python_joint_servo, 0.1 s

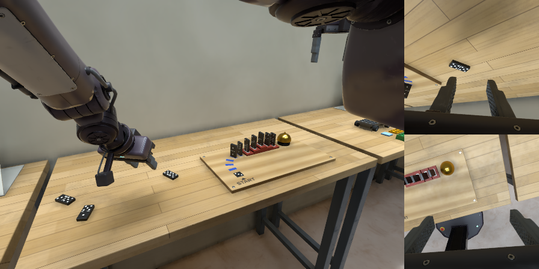R joints 133 34 -117 100 -83 34 149, 481 -173 337, 0 0 -100, 0 -100 0, 110. L joints 78 113 -112 115 -24 10 64, 373 444 95, 56 -29 -77, 43 90 -2, 44. Torso joints 757. Base. Camera -148 397 379, 91 -19 -38, -22 -98 -2
right.servo_j([2.315, 0.594, -2.050, 1.739, -1.454, 0.585, 2.601])
right.gripper.move(0.110)
left.servo_j([1.360, 1.978, -1.949, 2.010, -0.411, 0.180, 1.108])
left.gripper.move(0.044)
torso.move(0.757)
base.move(0.000, 0.000, 0.000)

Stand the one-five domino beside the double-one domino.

right.servo_j([2.307, 0.597, -2.052, 1.744, -1.446, 0.577, 2.606])
left.servo_j([1.407, 2.021, -2.019, 1.950, -0.388, 0.185, 1.111])
torso.move(0.762)
base.move(0.000, 0.000, -0.001)
